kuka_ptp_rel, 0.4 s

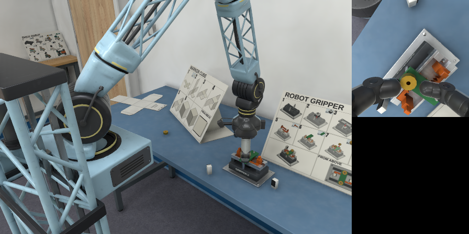R joints 36 38 13 124 -20 20 -36, 543 -222 95, 2 1 -100, 87 49 2, 25, tips 0 -26 158, 30 125 157, 0 23 160, -30 123 159. Torso joints 579. Base. Camera -289 -628 717, 67 60 -44, 64 -77 -6

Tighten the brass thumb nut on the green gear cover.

PTP_REL {A1 8.59, A2 2.05, A3 10.37, A4 -0.38, A5 -15.24, A6 4.30, A7 -31.18}
